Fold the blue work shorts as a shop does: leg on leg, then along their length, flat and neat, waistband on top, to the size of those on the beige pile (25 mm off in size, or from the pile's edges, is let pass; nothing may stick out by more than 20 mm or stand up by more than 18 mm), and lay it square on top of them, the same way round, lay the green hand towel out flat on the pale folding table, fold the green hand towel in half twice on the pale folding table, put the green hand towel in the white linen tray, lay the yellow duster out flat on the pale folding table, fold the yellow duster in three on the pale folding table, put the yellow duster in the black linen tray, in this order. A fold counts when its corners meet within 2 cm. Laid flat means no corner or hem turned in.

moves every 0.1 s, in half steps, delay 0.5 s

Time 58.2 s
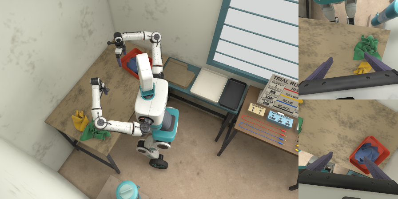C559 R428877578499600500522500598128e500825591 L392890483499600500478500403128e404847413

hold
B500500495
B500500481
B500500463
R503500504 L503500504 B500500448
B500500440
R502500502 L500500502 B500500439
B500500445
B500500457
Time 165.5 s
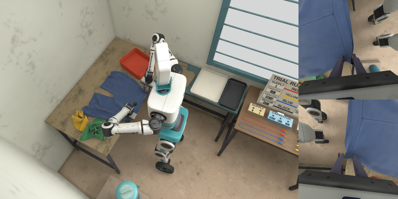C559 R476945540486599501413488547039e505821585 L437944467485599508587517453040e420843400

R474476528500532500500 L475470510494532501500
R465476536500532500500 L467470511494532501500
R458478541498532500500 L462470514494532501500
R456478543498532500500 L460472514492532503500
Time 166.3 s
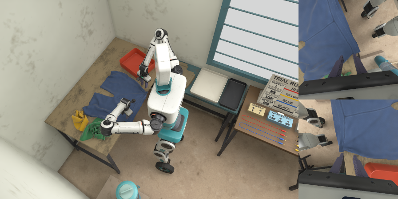C559 R469930549495600502431495573040e513810584 L430928469486599508567515427040e421830397

R463470534499530506505 L470470513497530507505
R464468532499528508500 L469468511497530509500
R466466531501528508504 L469468511497528507507e505480503
R464466532501530508500 L470468513497528507500
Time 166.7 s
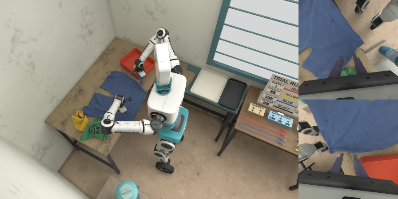C559 R460925558495600502451495587040e515809584 L421921472487599506548512413040e421827399

R464466530499530510504 L470468513497528507500
R464462530499528510500 L469468511497528507500
R464460532499528508500 L471468510497530507505
R464460532501530508503 L472468512497530509500
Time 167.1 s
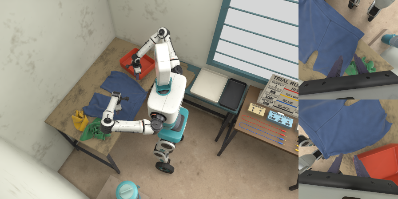C559 R453919565491600503469495595044e517809584 L415915475484598507529511405047e422825399

R466458529501530510505 L470468513497528509500
R466458527499528510500 L471468510497528507500
R466456529499528508500 L473466510497528507504
R466456529499530508500 L473466512497528507500
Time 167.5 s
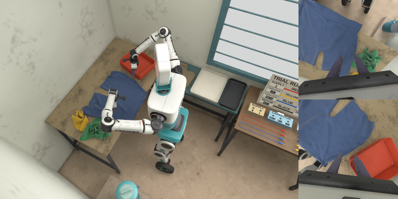C559 R444910572484599505494494600049e519806584 L408908478481598508504509401052e423821399

R466454527499528508500 L473466512497528507500
R477468520501520506500 L483476509497520507500
R491486509501508504505 L494490503
R498498502
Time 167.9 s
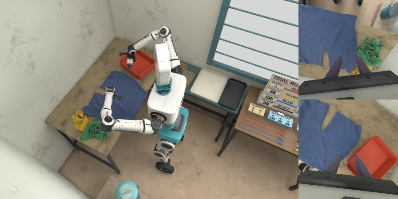C559 R437901579480597509517494598054e519803582 L402900480478597511482507402056e423820399

R500502500500500500500 L498500500500500500500
hold
R500500500502500500497
hold
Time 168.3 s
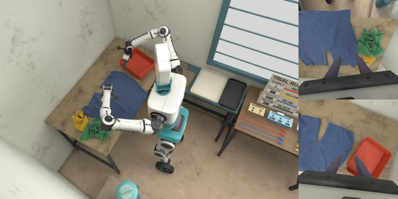C559 R432894583477596512532496595054e518801580 L398895482476596512468504405056e424818400

R500500500500500500500
R500500500500500500507
hold
B502500498
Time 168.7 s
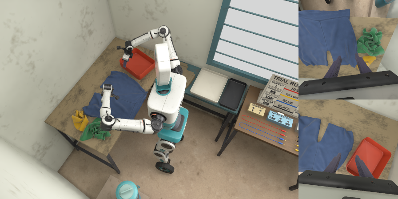C559 R432894583477596513532495595059e518801580 L398895482476596512468504405056e424818400

B512500491
B528500480
L496504503 B542499470
B550498464
R500504502 B549498465
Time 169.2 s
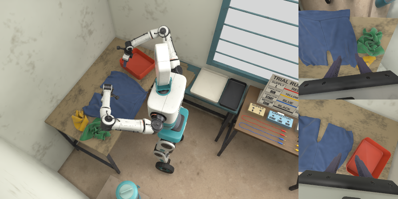C559 R432894583477596513532495595055e518801580 L398895482476596512468504405056e423818400

L502498502 B539499471
B524500482
R501496496 L503496495
hold
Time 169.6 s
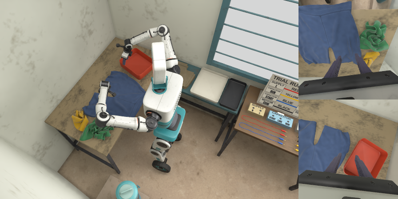C559 R428894594478596515538495592056e513801587 L388895495476596514461504408056e404818415

R502496498500500500500
hold
hold
hold
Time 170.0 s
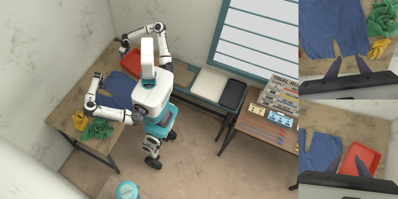C559 R425895607479596516545495589056e509801592 L377896512478596515455504411056e391818427

hold
hold
hold
hold
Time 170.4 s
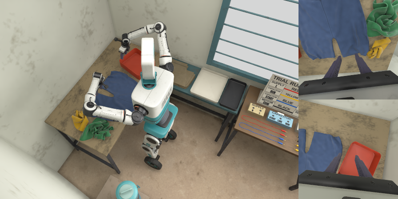C559 R425894606479596516544495589056e510801591 L378895511478596516455504411056e392818426

R503498504500502500500
R506492513500504502500
R510486525501508504500
R513480534499512506500
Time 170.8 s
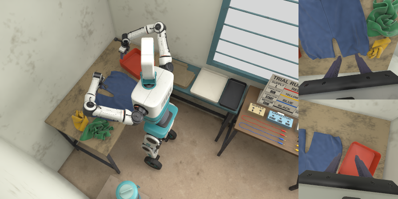C559 R425894606479596516545495589056e509801591 L378895511478596516455504411056e391818426

R518476542499516508500
R525472549499518510500e543498502
R533472556498520510500
R537470561498524512500
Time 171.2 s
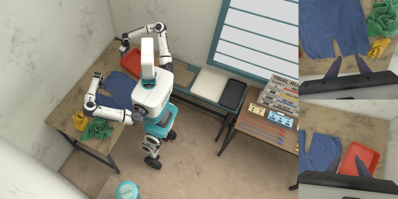C559 R426892609478596517547496588056e512801592 L378895511478596516455504411056e391818426

R542472565496528515500e559512503
R546472564494528517500
R550478561490528518500
R553486557489530518500e563534505
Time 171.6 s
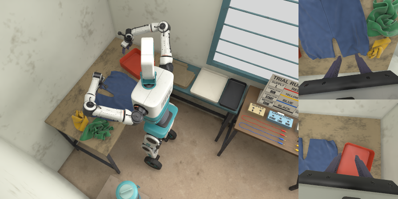C559 R432886620473595518559501581056e521802593 L378895511478596516455504411056e391818426

R550494551487530520500
R545502544483528521500
R538514535479526521500e549558505
R526524526477526522500
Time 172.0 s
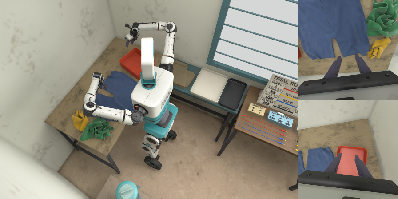C559 R442881633465592520573513567056e535807594 L378895511478596516455504411056e391818426

R512530514477522522500e533572507
R498538502475516522500e524582509
R487548492474512518500e508584511
R478560485475506512500
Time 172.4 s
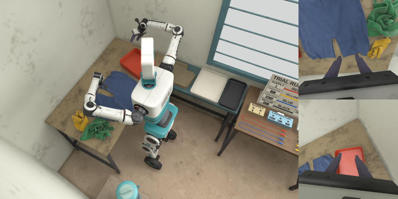C559 R452881643455588517582533547056e548819595 L378895511478596516455504411056e391818426

R468572476479498507500e478584513
R460580465482492501500e464582514
R445576454486486498500e447572514
R431566442489482496500e437562511
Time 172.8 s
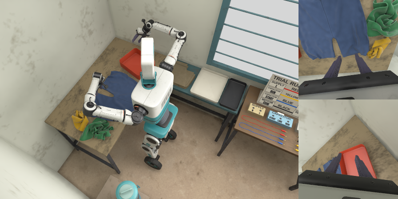C559 R452889644443582507580554527056e553836597 L378895511478596516455504411056e391818426

R423558433493478495500e427550511
R419546429497474494500e421538510
R416536428501472492500e414526507
R421528429504470489500e410514503
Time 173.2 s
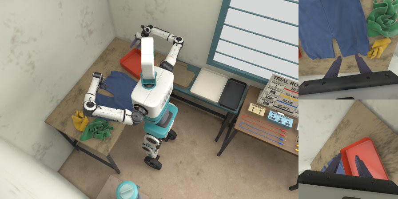C559 R443906637441580492577559523056e545854600 L378895511477596516455504411056e391819426

R427522432510468488500e409502501
R434516439516468487500e413494499
R444508448520468485500e414484495
R451500459522470485500e418476492
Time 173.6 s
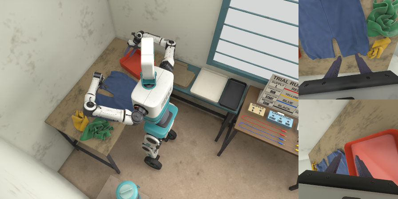C559 R425916621448583479574556536056e528862602 L378895511477596515455504411056e391818426

R455492468524472486500e426470489
R460486478527476488500e433466488
R465480485527478488500
R471478494525480490500e445464484
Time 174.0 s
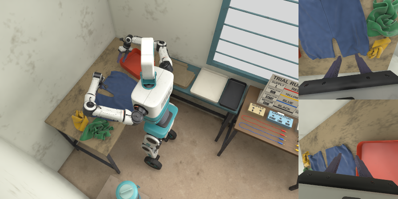C559 R411920608463590477568544559056e508861602 L378895511477596515455504411056e391818426

R475476498523484491500
R480474503521486493500e464464487
R482478505519488493500
R487478506518492495500
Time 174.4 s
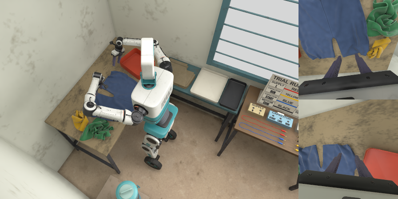C559 R402917603476596489558524578056e493855599 L378895511477596516455504411056e392818426

R490482503514494496500
R494488503508496497500e487482494
R496492503504498499500
hold
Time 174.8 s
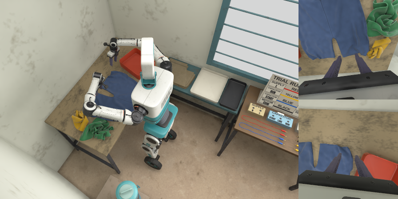C559 R397912603482598502550507586056e484847596 L378895511478596516455504411056e391819426

hold
L491502493504484497500
L480502487507470495500
L475502483507464495500
